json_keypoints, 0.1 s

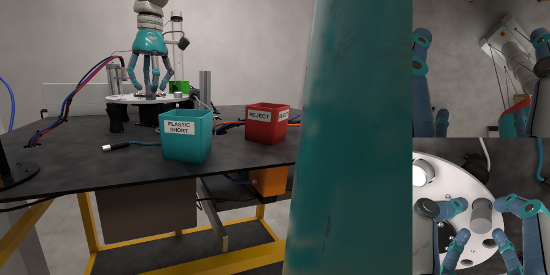R 510 -466 126, 10 0 -100, 52 85 5, 43, tips 0 -29 123, 28 0 123, 0 28 123, -28 0 123. L 420 -8 248, 0 0 -100, 0 -100 0, 126, tips 0 73 123, 73 0 123, 0 -73 123, -73 0 123. Camera 123 -81 149, 48 -83 -30, -87 -50 0
{"right": {"points": [498.2, -466.4, 245.8, 493.7, -493.4, 124.7, 526.4, -439.1, 128.1], "thumb": [0.0, -28.8, 122.7], "index": [28.0, 0.0, 122.8], "middle": [0.0, 28.0, 122.8], "ring": [-28.0, 0.0, 122.8]}, "left": {"points": [419.6, -7.5, 367.6, 419.6, -80.6, 247.6, 419.4, 65.5, 247.6], "thumb": [0.0, 72.7, 123.1], "index": [72.8, 0.0, 123.1], "middle": [0.0, -72.8, 123.1], "ring": [-72.8, 0.0, 123.1]}}

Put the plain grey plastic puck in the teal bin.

{"right": {"points": [498.2, -466.8, 243.9, 495.5, -491.0, 123.0, 524.5, -442.1, 126.0], "thumb": [0.0, -25.0, 123.0], "index": [25.2, 0.0, 123.1], "middle": [0.0, 25.2, 123.1], "ring": [-25.2, 0.0, 123.1]}, "left": {"points": [419.7, -7.5, 367.5, 419.8, -80.7, 247.5, 419.7, 65.4, 247.4]}}
